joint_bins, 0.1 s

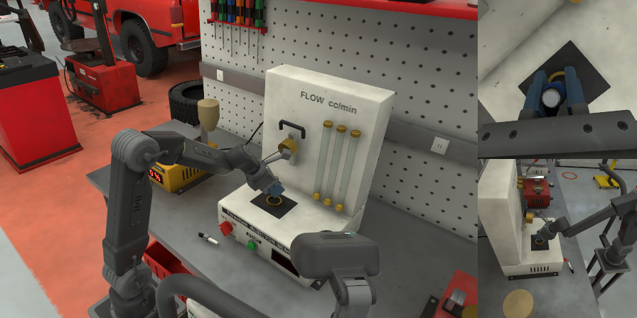R joints -2 10 117 -51 27 75, 479 -82 179, 55 -34 -77, -53 -85 0, 21. Camera -199 -551 815, 62 57 -54, 68 -73 0

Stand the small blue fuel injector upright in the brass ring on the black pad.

128 128 128 128 128 128 0
